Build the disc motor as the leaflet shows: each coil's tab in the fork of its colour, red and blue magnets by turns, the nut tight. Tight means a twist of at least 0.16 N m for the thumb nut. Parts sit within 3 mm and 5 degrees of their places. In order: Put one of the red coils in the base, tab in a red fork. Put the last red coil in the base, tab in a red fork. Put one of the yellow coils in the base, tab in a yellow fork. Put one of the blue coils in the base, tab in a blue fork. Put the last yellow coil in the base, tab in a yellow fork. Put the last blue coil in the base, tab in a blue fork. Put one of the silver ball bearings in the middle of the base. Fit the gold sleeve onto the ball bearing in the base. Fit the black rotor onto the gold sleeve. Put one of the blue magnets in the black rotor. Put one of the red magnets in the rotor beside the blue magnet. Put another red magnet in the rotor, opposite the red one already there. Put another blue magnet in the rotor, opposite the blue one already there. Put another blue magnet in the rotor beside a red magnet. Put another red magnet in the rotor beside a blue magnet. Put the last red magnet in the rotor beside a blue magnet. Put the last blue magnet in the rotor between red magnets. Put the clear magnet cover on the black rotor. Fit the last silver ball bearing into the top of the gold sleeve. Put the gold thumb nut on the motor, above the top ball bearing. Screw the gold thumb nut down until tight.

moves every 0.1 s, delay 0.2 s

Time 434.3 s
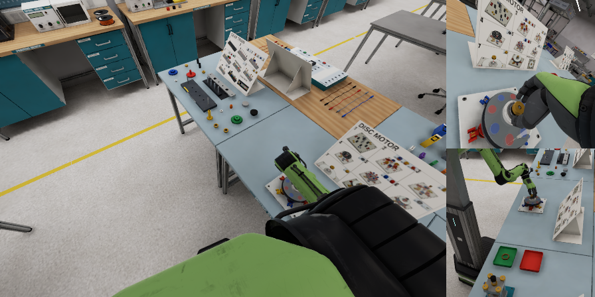C556 R590682326507600500597493476040t515519624i524574626m506574626r490542561e585619263 E478556

R500499500500488502500
R500500499500483503500
R500500499499481503500
R500499500499481502500
R499500501500480502500
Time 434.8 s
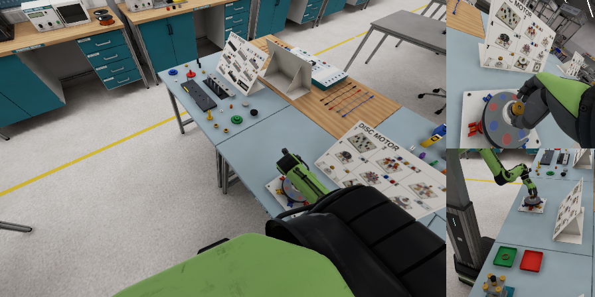C556 R590682326504600501600496494041t515519624i524575626m506574626r490540566e590616259 E478556

R499500501500480502500
R500500500499481501500
R500500500499481501500
R500500500500481501500
R499500500500481501500
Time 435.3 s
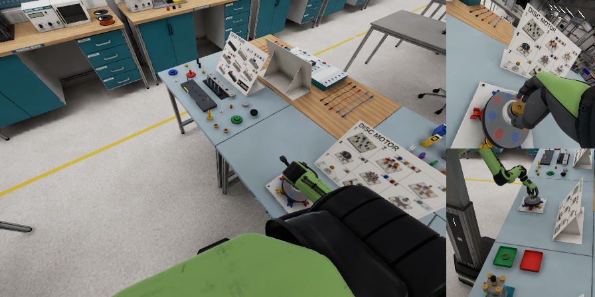C556 R589682326501600500595499531041t515519624i524575626m506574626r490540566e597610254 E478556

R500500500500481501500
R500500499500481501500
R499499499500481501500
R499499500500481500500
R500500500500481500500
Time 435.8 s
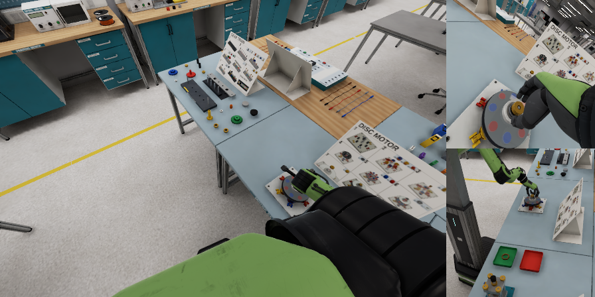C556 R589682326500600500578501563041t515519624i524575626m506574626r490540566e605601251 E478556

R500500500500481500500
R500500500500481500500
R500500499500481501500
R500500499500481501500
R500500500500481500500
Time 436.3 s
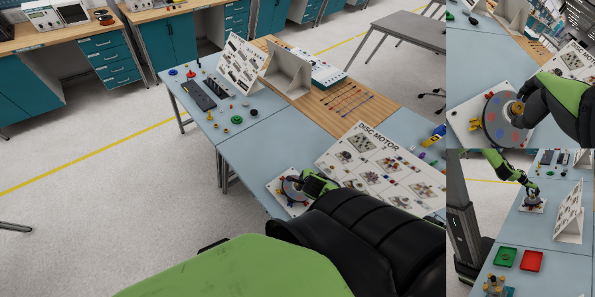C556 R589682326500600499551501586041t515519624i524575626m506574626r490540566e612592251 E478556

R500500501500481500500
R500500500500482500500
R499500500500482500500
R499500500501481500500
R499500499501481500500
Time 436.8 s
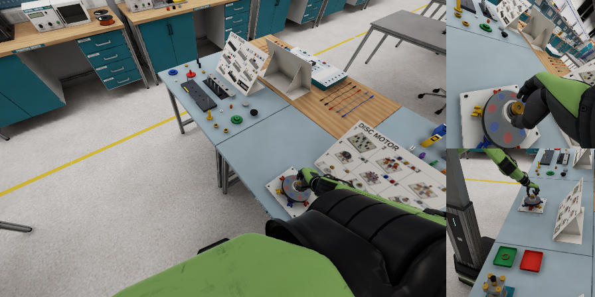C556 R589682325500600498517502598041t515519624i524575626m506574626r490540566e616584254 E478556

R500500500501481500500
R500500499502481500500
R501501499503481500500
R500501499504481500500
R500500499503485500500
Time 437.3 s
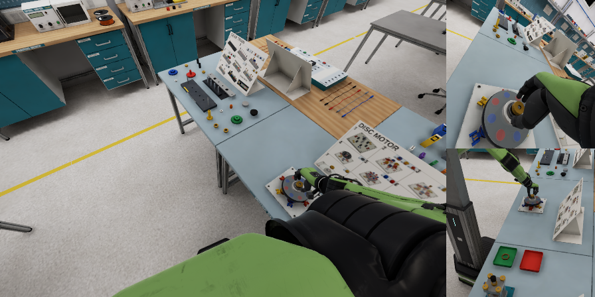C556 R589682325500600501481500598041t515519624i524575626m506574626r490540566e618580257 E478556

hold
hold
R500500500500500500500
hold
hold
Rt500505500i500493499m500494499
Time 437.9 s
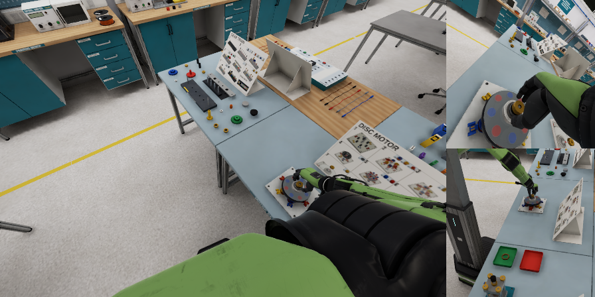C556 R589683325500600504464496593041t515519624i524575626m506574626r490540566e618579257 E478556

hold
Rm500495500
Rt500504500i500496500m500496500
Rt500504500i500496500m500496500
Rm500495500
Rt500504500i500496500m500496500
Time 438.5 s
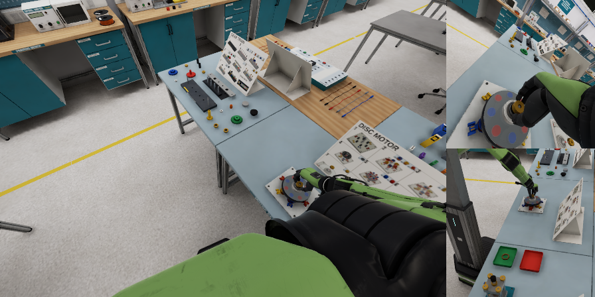C556 R589683325500600504465496593028t515524624i524567625m506567625r490540566e618579257 E478556

Rt500504500i500501500m500495500
Rt500501500i500500499m500499500
Rt501508498i499496499m500496498r500500499
Rt501516495i499492498m500493496r500500497
Rt501515496i499493499m500493497
R499500500499504500500i499493498m500492497r500500497
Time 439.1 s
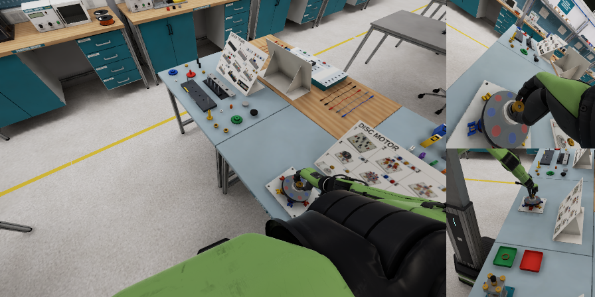C556 R589682325500600504465496593021t515528624i523565625m506564625r490540564e618579257 E478556

R499499501497512500500t501514496r500500497
R499499501497518500500t502515496i499493498
R500499501497519500500i499493498r500500497
R500499501498519500500t502516495m499492497r500501497
R500500501499520500500i499493498
